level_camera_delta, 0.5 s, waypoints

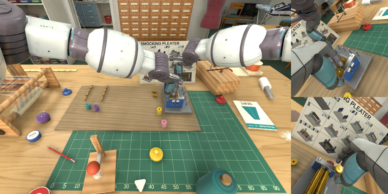R 209 465 714, 1 100 -1, 3 1 100, 34, tips 21 31 153, 34 85 155, 9 86 154. L 132 469 547, 0 100 0, -55 0 -84, 34, tips 22 -31 153, 34 -86 155, 9 -85 154. Base. Head 0 41. Camera 584, 0 66 75, 100 0 0

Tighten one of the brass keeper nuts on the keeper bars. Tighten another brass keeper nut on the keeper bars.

R500504501501460502501t500500500i500500500m500501500 L499500500500500500501t500500500i500500500m500500500 B500500500 E500501
